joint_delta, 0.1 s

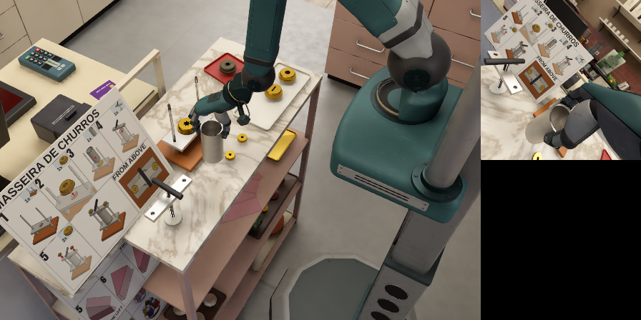R joints -14 40 135 -32 0, 471 120 176, 0 0 -100, 97 24 0, 50, tips 16 14 124, 21 79 125, 4 79 125. Torso joints 938. Base. Camera -27 812 1135, 32 -53 -78, -86 -51 0

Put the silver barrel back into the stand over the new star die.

R532467496537498485t502524496i499484497m501491498 B500500500
